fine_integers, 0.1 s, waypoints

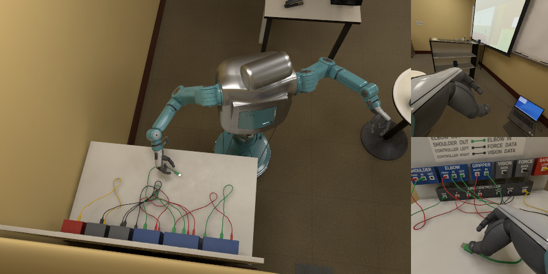R 274 -510 67, 41 57 -71, 81 -58 0, 17, tips 15 25 124, 15 69 125, 7 44 74. L 299 606 233, 70 -32 -64, -42 -91 0, 17, tips 15 -25 124, 15 -70 126, 7 -43 74. Base. Camera 815 -315 1781, -38 2 -92, 15 99 -4
27376,-51050,6735,-23334,-11929,-9573,1703,1509,2459,12397,1503,6931,12517,657,4395,7384,29896,60584,23328,26312,-5716,12248,1685,1501,-2470,12446,1541,-6986,12564,661,-4323,7373,0,0,0

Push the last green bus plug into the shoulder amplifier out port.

28126,-49099,3639,-23998,-11023,-9871,1691,1524,2463,12398,1529,7068,12515,652,4405,7405,29912,60569,23329,26321,-5547,12385,1715,1504,-2421,12439,1446,-6991,12479,616,-4333,7362,-15,-15,-2
